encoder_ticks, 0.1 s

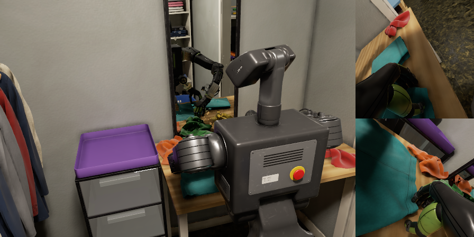R joints 69 32 -82 63 110 -51 -57, 581 -125 817, 3 8 -100, 31 95 8, 41, tips 15 19 124, 21 75 126, 4 75 125, -12 76 122, -28 78 109. L joints 54 2 -84 100 47 -65 14, 304 -179 815, 0 4 -100, -17 98 4, 41, tips 15 -18 124, 21 -74 125, 4 -75 125, -12 -75 121, -28 -78 109. Torso joints 405. Base. Camera -626 400 1580, 90 -19 -40, -23 -97 -6
2828,2416,1120,2762,3300,1472,1400,41,15,19,124,21,75,126,4,75,125,-12,76,122,-28,78,109,2666,2072,1090,3182,2583,1307,2206,41,15,-18,124,21,-74,125,4,-75,125,-12,-75,121,-28,-78,109,405,0,0,2048

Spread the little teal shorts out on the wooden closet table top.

2820,2414,1122,2756,3303,1475,1389,34,15,25,123,21,70,125,4,73,125,-12,69,122,-27,71,109,2665,2071,1086,3175,2585,1305,2204,34,16,-26,123,21,-71,125,4,-73,125,-12,-70,121,-28,-72,109,405,0,0,2048
